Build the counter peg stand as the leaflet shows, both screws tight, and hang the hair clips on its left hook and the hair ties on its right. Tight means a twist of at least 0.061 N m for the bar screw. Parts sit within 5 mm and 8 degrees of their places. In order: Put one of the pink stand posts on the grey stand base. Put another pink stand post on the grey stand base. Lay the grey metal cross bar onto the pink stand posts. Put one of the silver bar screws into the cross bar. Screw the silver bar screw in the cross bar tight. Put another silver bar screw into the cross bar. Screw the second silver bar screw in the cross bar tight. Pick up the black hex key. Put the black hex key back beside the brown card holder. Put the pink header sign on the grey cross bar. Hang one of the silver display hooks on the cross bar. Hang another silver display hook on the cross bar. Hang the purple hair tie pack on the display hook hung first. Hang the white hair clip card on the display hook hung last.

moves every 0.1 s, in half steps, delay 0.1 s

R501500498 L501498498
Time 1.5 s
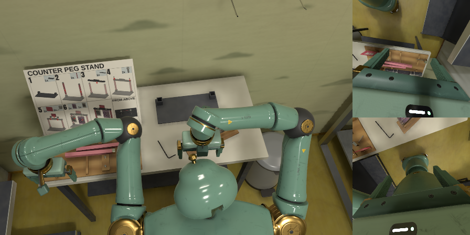C560 R517742355500600500600500504110e587705363 L400756340499600500400499496110e460728370

R501496498 L501496498
R500486496e501486492 L501488498e500488496
R500474496e502470486 L500476496e502478490
R501464494502500501500e502460481 L501464494502500501500e504468486
R500456496e503456479 L500456496e505460485
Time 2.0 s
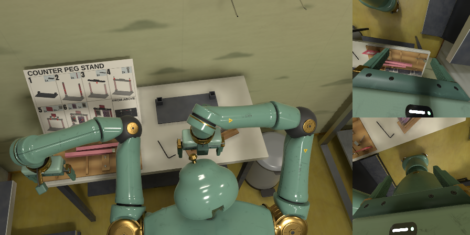C560 R517738354500600500600500505110e587701361 L400752339499600500400499496110e460725369

R501448498e500450476 L501448498e505454480
R501446498e501448474 L501446498e505452480
R501454498e501454478 L501452498e506458483
R501462498e500460485 L501462498e504464486
R500462500e500458485 L500462500e504464486
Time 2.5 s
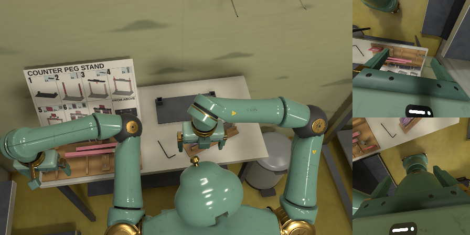C560 R517725354500600501600500505110e588688354 L400739339499600500400499496110e462713364

R500458500e499456482 L500458500e502460486
R501458498e498458484 L501458498e502462486
R501458498e498458484 L501460498e502462486
R500460500e500458485 L500462500e504462486
R500460500e499458487 L500460500e504462486
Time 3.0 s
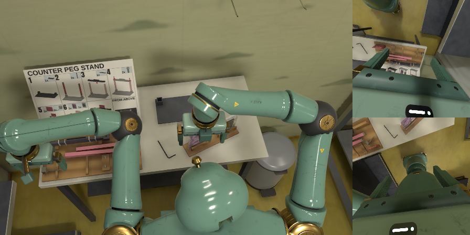C560 R517714354500600501600500504110e588677350 L400728339499600500400499495110e463703360

R500456500e498456484 L500454500e502458486
R500460500e498458486 L500458500e501462487
R500460500e499460487 L500460500e501464487
R500460500e499460488 L500462500e503464488
R500460500e499458488 L500458500e503460488
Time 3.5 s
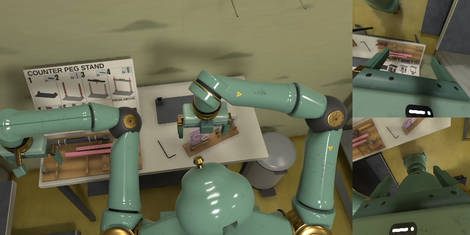C560 R517703354500600501600500505110e587666346 L400717339499600500400499495110e464693357

R500458500e498456486 L500456500e501460487
R500462500e499460488 L500462500e502464490
R502468501e499464493 L500468500e501470492
R501474503e500466496 L502474501e501474494
R500484500 L502484501498500499500
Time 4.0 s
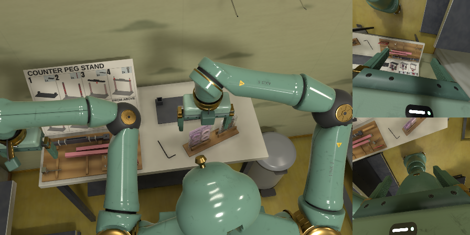C560 R517693354500600501600500505110e587655343 L400707339499600500400499496110e464683354

R500494500498500499500 L500494500
hold
hold
hold
hold
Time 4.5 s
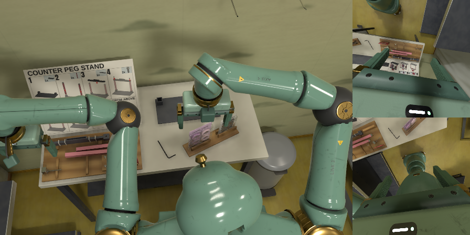C560 R517692355500600500600500505110e587652343 L400706340500600499400500495110e465681354

hold
R500500500499502502500
R501500503498508504500
R501500507498516505500
R501500512495526506500
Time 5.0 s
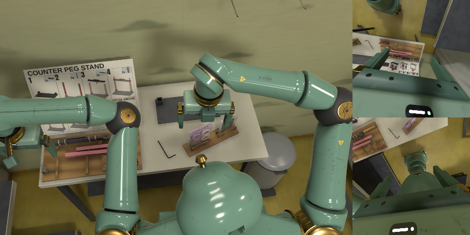C560 R517692355498600499600502500110e588653343 L400706340500600500400500495110e465681354

R502502514491532509500
R504506520487540509500
R505508522484548510500
R507508527482554511500
R508510530480562511500e528540526
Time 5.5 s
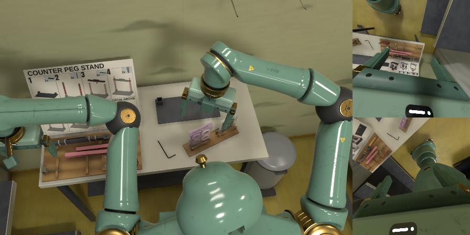C560 R518694361488599490593508463110e592658347 L400706340500600500400500495110e465681354

R510514535474568510500
R513518539469572510500
R518520543465578508500
R521522547461584504500e536556518
R524528548455586502500
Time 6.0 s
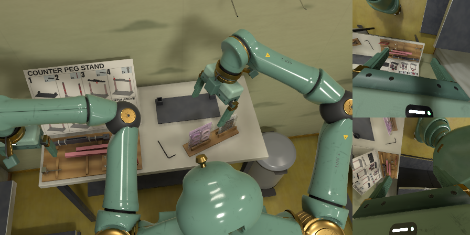C560 R522698372468592478548496412110e600670353 L400706340500600499400500496110e465681354

R528534550452588500500
R533538552448590498500
R538542552443592496500e541568506
R541548549439590494500
R546552549435588493500
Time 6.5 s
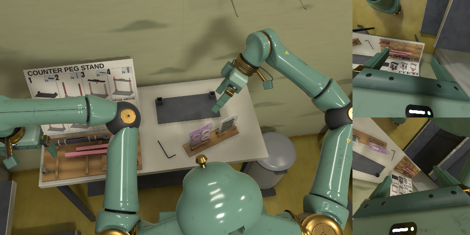C560 R531709386447580471469450419110e610686356 L400706340500600500400500496110e465681354

R548554548433588492500e540560490
R553558544432586491500
R555562538432582489500
R558566537432578489500e536558483
R557562535432574489500
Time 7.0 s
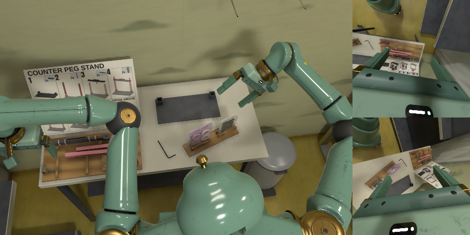C560 R545725398430567474430429506110e621702353 L400706339500600500400500495110e465681354

R557562528434568490500
R556558521438564492500
R556556517442560493500e527540475
R553554513446554493500
R548550511452548494500
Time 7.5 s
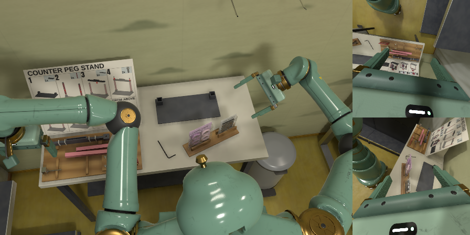C560 R560742405421559483454461579110e629714347 L400705340500600500400500495110e465681354

R543544506457542494500
R538536504462534496500
R532528501470528498500
R524524500477522498500e510516487
R517516501484516497500
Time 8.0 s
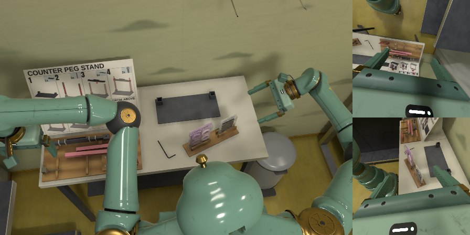C560 R571752406419557490484495599110e634719342 L400706340500600500400500495110e465681354

R511510500490510498500
hold
hold
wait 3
R499496497
hold
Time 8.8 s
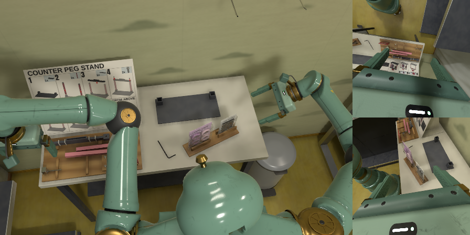C560 R573754406419557491490501599110e635721341 L400706340499600500400499495110e465681354

hold
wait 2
L499498497
L496498494499498502500
L494496489498496504500
L492494483496494505500
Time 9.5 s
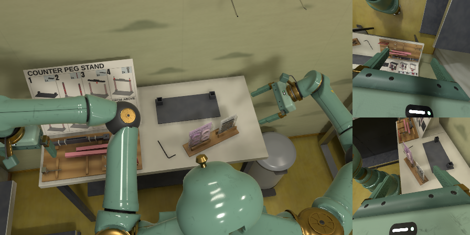C560 R573754406419557491490501599110e635721341 L400705339499600499400499495110e464681354

L490492478495492506500
L487490475494492508500
L486490472491490509500e482520505
L486486467491488511500
L486484463490486513500e478522505
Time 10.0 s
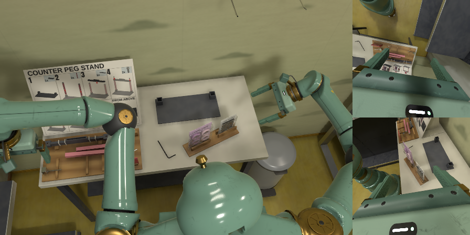C560 R573754406419557491490501599110e635721341 L397703333492599493401491487110e462684354

Re496492500 L486478458488486512500
L488478455487484514500e473528505
L490474454485484518500
R500504500 L492474455483482519500e472538505
L496464454482480520500
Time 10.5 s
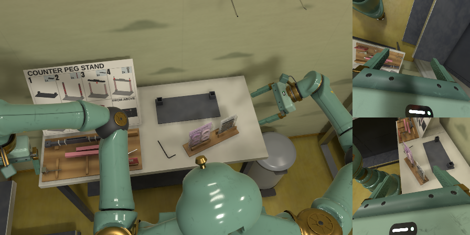C560 R573754406419557491490501599110e636722341 L394697322480596479407475475110e455690356

L501462450480480524500e467542500
L506460452478480525500
L513456457475478526500e464546497
L520454461474478528500
L526452466473478530500e462548492
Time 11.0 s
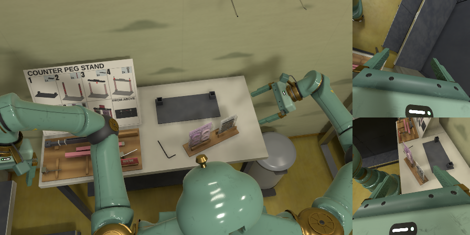C560 R573754406419557491490501599110e635721341 L395686310465582456422448466110e447701356

L535450472473478531500e457550487
L540452479470480532500
L547454488468480536500e458554481
L556458497467480538500e453556477
L563464507465482539500e455556473
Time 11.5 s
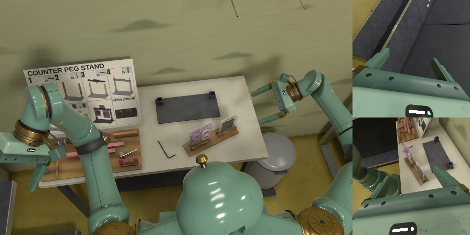C560 R573754406419557491490501599110e635721341 L407673305453553429450418472110e437714353

L568472515462484540500e457556469
L573482524461484542500e456556462
L576492532459486543500e455554458
L578506537458490545500e455552453
L579522540455492546500
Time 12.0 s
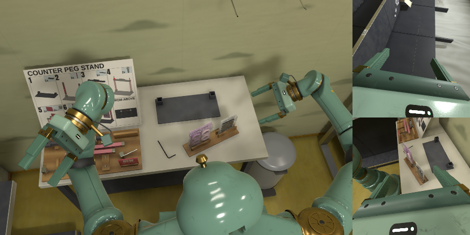C560 R573754406419557491490501599110e635721341 L426669311452504412490401502110e425729344

L576538541453494547500e454550442
L572554539451498546500e450542436
L568568535449500545500e453536430
L563580526447502544500e457532426
L555590514445506543500e456528423
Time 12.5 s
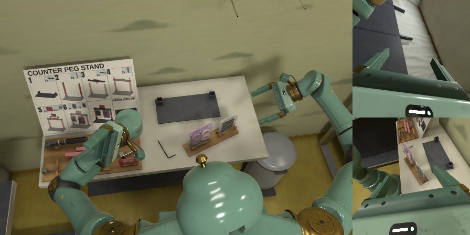C560 R573754406419557491490501599110e635721341 L446683322465445424532417546110e413742327

L548598500443508542500e456520418
L556600484452496548500e455502425
L589586474492464562500
L613576492535436573500
L614576534552422574500e476442515
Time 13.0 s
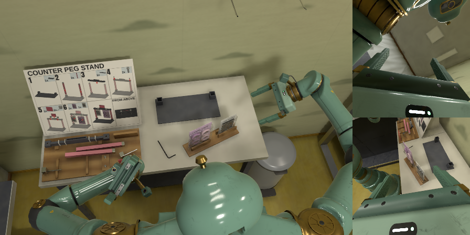C560 R573754406419557491490501599110e635721341 L465708319510416446551458575110e401744309

L592568577541416560500e473438512
L561542609518408537500e472442498
L535526632503402523500e471446487
L511528650495398522500e471448478
L485544660489398528500e473450472
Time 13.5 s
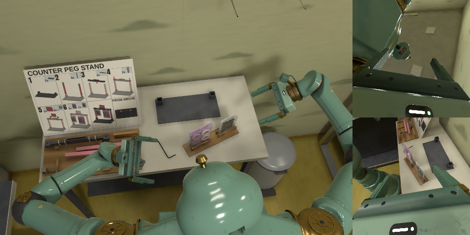C560 R573754406419557491490501599110e635721341 L482722345578444472501457590110e394730310

L454564664485400537500e475452469
L422582658481404546500e474454464
L391600644476408553500e476458461
L377608618474416556500e482462461
L416592578488436565500e490470478
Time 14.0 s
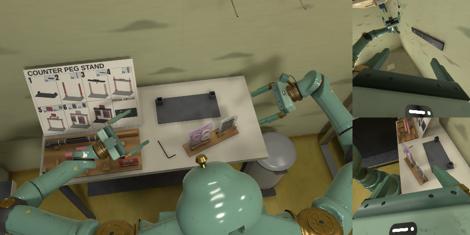C560 R573754406419557491490501599110e635721341 L464745385582482554444457571110e388719302

L498556534512470571500e498478505
L565526503526500573500e505484524
L592512482532518574500e507484532
L598516459531532573500e510482535
L594528442521540571500
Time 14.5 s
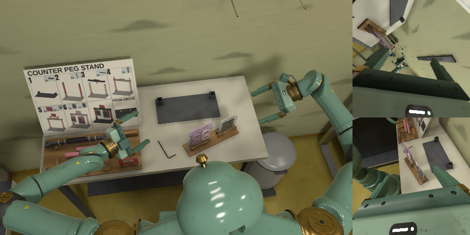C560 R573754406419557491490501599110e635721341 L471757388574520564478417552110e388713304

L580538435498540558500e515484540
L560550435476528544500
L545548435463520538500e520490542
L531544433461516537500e521492540
L518538427465516539500e522494539
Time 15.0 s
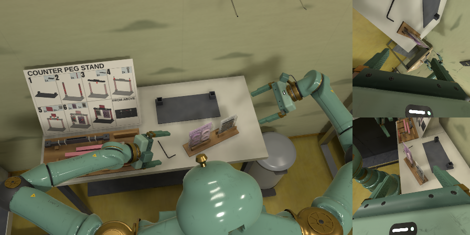C560 R573754407418557491490501599110e635721341 L488768372571561536532427561110e392711314

L506534428468518541500e521500536
L496526430472518542500e521498536
L487518432478518543500e522498534
L480510438483518543500e523496532
L473504444487520543500e525498533
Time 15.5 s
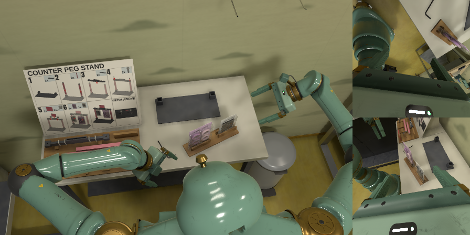C560 R573754406419557491490501599110e635721341 L488775353545589507564462567110e397710323

L467498452491522544500e525498533
L462494463494522541500e525498531
L460488471497520540500e524496529
L457486478502514540500e523498526
L450486488502498540500e520494520
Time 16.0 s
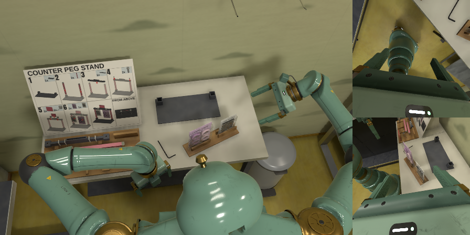C560 R573754406419557491490501599110e635721341 L478774342508600497584495554110e403710331

L443494494500474535500e510494511
L442500498501456531500e501492503
L444502499503448528500e498494499
L449498497504450526500e499492497
L453498496506452525500e499492497
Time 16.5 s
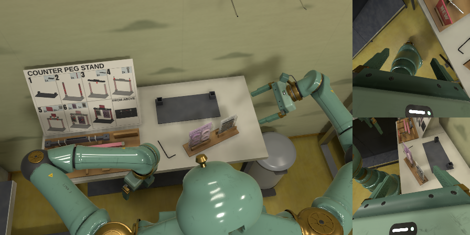C560 R573754406419557491490501599110e635721341 L464773340480598495562517577110e405708333

L454498499509454524500e499492497
L456498500507458523500e496494498
L461496500508462521500e498494499
L465494500511466520500e499494497
L466494498511468520500
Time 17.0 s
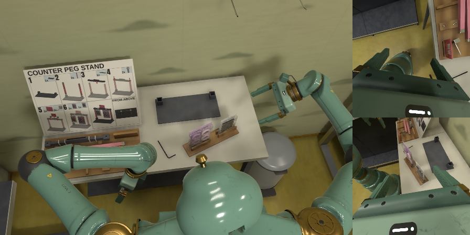C560 R573754406419557491490501599110e635721341 L452772340463592491524519595110e404707332

L469494497510470518500e498494499
L472494498510474516500
L476494500509476515500e497498497
L478494501509478513500
L479496497509482513500e499500497
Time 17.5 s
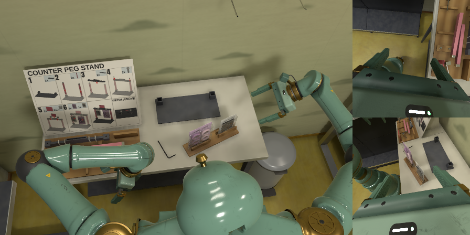C560 R573754407418557491490501599110e635721341 L445770340452587488496511599110e403705331

L481496498508484510500
L484496502507486510500
L487496501507488510500e497500501
L489496500506490507500
L490496498505490504500
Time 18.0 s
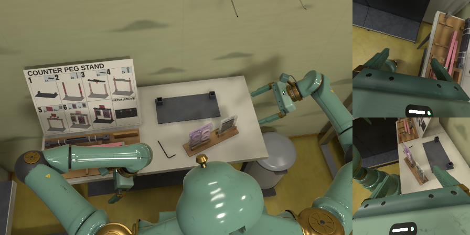C560 R573754406419557491490501599110e635720341 L440770339446583487482503598110e403704330

L491496500505492504500
L494498499503496503500
hold
hold
hold
B501500500
